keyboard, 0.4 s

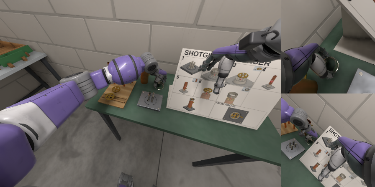R 240 217 255, 0 100 0, 3 0 100, 96, tips 15 -12 123, 21 106 124, 4 106 125, -13 107 122. L 121 428 444, 0 100 0, -73 0 -68, 53, tips 15 -14 124, 24 -83 125, 6 -82 125, -10 -40 60. Head 17 50. Camera 449, 0 76 65, 100 0 0

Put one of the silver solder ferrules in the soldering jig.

L> a1 r39 s4 e1 x14 thumb 0 7 2 index 0 -3 0 middle 0 -3 1 ring 0 -1 -3
